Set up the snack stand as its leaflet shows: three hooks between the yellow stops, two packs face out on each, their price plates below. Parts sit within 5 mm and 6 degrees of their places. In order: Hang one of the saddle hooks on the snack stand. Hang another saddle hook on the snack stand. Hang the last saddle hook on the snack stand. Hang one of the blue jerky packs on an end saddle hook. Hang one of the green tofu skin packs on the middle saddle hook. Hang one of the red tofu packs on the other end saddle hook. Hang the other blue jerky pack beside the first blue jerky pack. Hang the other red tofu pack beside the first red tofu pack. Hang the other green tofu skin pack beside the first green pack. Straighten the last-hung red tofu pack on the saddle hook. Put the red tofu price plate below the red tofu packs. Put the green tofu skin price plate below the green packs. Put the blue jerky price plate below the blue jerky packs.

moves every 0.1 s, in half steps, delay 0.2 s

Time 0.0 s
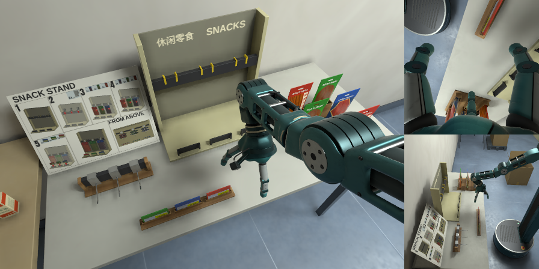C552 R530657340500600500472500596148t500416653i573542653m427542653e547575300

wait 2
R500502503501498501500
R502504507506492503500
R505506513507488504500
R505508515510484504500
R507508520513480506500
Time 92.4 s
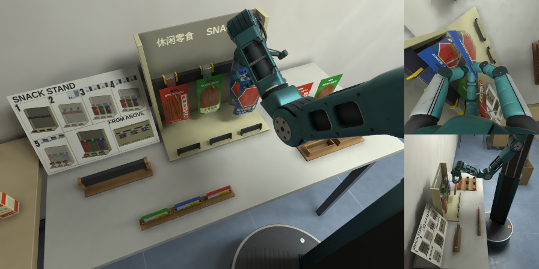C552 R529632407497600508438505422000t500495651i508505651m494503650e547598333

R498508511
R492504520
R490502523
R491504522
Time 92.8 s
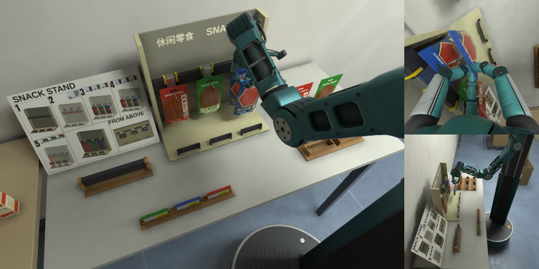C552 R529634409498600509441506420000t500495651i508505651m494503650e547597333

R491508522499500499500
R493508523496500499500
R491504524494500497500
R490500526494500497500
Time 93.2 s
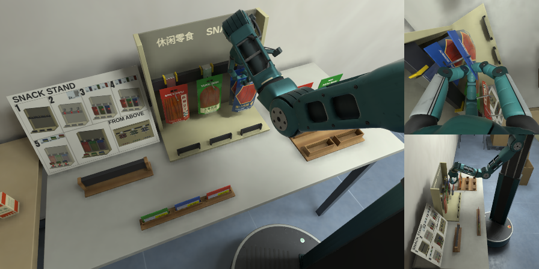C552 R527635414499600507441505420000t500495650i508505651m494503650e545593338

R492498520
R495500512
R499500504
hold
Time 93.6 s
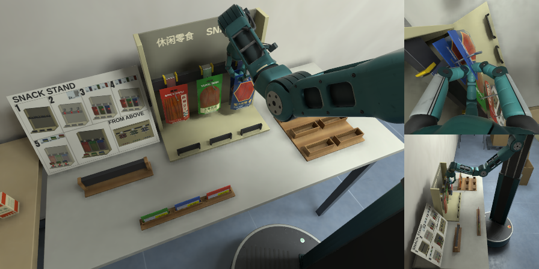C552 R525635419500600504441504420000t500495650i508505651m494503650e543589343

hold
hold
R499502501t500519487i475485480m524486481
Rt500507496i491495495m509495495
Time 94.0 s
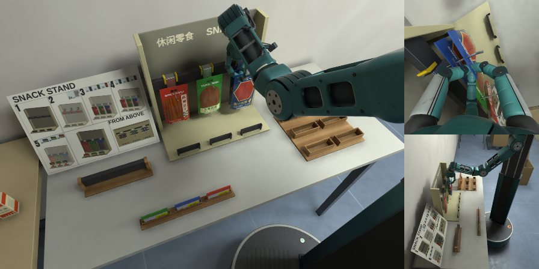C552 R526635419500600505441504420000t500495650i508505651m494503650e543589343

Rt500499500i501500500m499500500
Rt500499500
Ri500500499
R500498500m502499499
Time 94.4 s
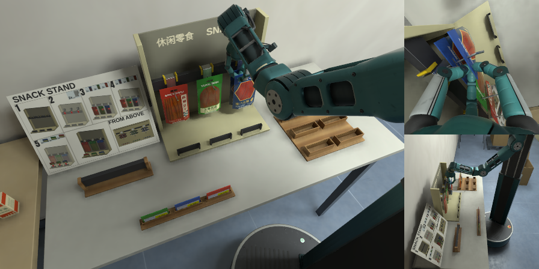C552 R525635419500600505441504420002t500493651i511506652m492505651e543589343

R499486499
R499470499i498499499
R499458499
R504456498
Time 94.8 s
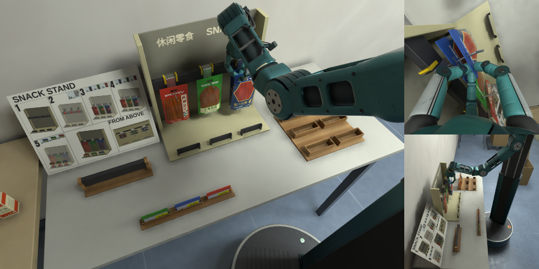C552 R525632419500600505441504420003t500493651i511506651m492505651e543588343

R520468499499500501500i497498499
R544486499496500504500t500495500i502501500m498501500
R571500500496502507500t500489501i508505501m492505501
R593508499493502510500t500487501i510506501m490506501
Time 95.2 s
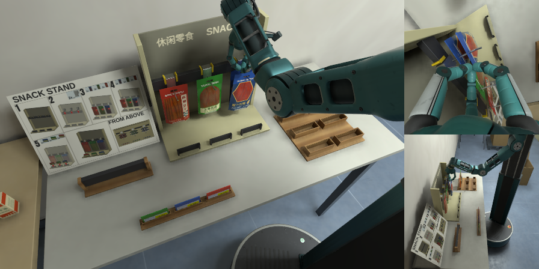C552 R529626419498600504441502419002t500492651i509505651m492505651e545588344

R602514498492502512500t500490501i507504502m491505502
R603522499492502515500i504502501
R601532505491502516500
R599540507489504515500
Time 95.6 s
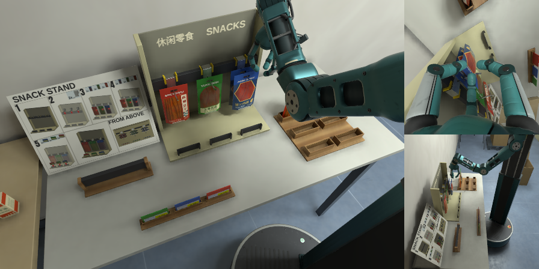C552 R550629418489599499440493421025t500479652i518511652m482510652e557592344

R597542507491504513500
R589542506494502513500
R570536504496502510500
R545526504497502506500
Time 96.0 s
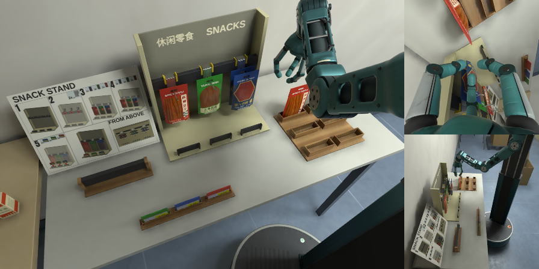C552 R571638419478597492440480423027t500478652i519511652m482511652e570592345

R521514500
R506504500500500500500
hold
hold
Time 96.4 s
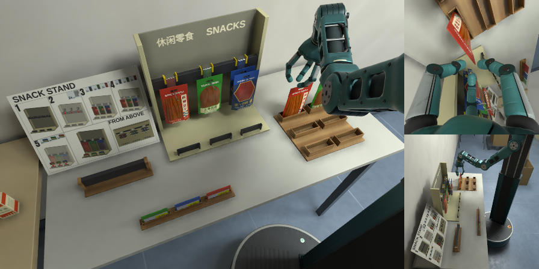C552 R577642419475596491440477424027t500478652i519511652m482511652e574591346

hold
R500520500t500505500i496498500m504497500
R500538500t500508500i493496500m507496500
R500544500499498499500t500506500i495497500m505497500
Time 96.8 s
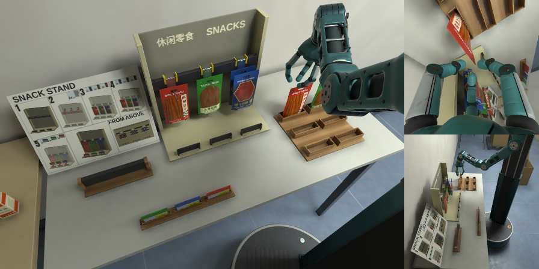C552 R577643419475597491440478423025t500479652i519511652m482510653e574591346

R500536503t500508497i489494495m511494495
R500522503t500502500i498499500m502499500
R500508500t500501499i498499499m502499499
Rt500510495i487493492m513493492
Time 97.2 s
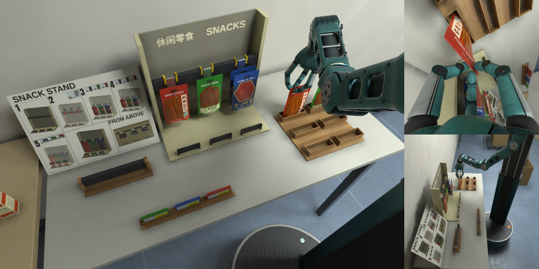C552 R577651420476597490440477423006t500488651i510506650m491505651e574591346

Rt500516492i480489487m520489487
R500500500t500521487i474485479m526485479
Rt500522484i470482473m528484474
Rt500521485
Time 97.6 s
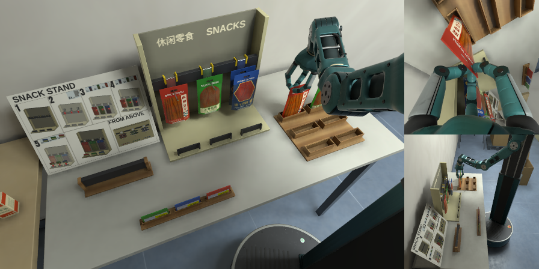C552 R577651420476597490440477423000t500493649i508505650m494503649e574591346

Ri470483474
R500496500
R500492500
R500480500
R497466500
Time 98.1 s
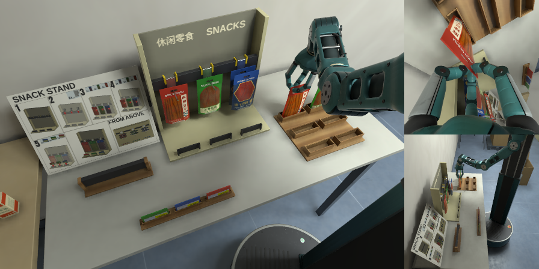C552 R577650420476597490440477423000t500494649i508505649m495503649e574591346

R497456500
R497450500
R499450501
R500456500
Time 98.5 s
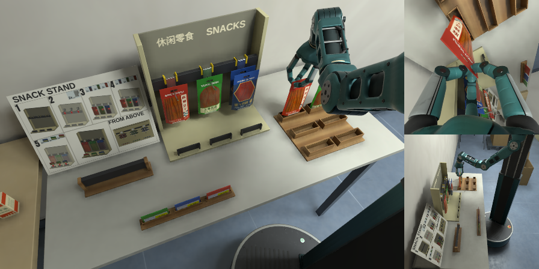C552 R576642420476597491440478423000t500494649i508505650m495503649e573591346

R499474499
hold
hold
hold
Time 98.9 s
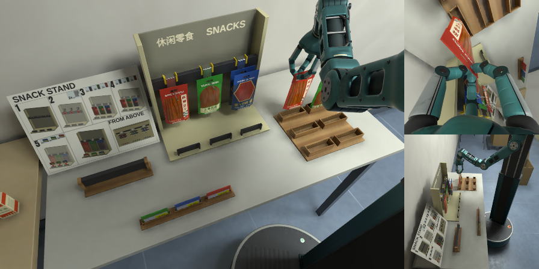C552 R576636420476597491440478423000t500494649i508505650m495503649e573590347

R478496491
R454494482
R428496469501502501500
R409496463
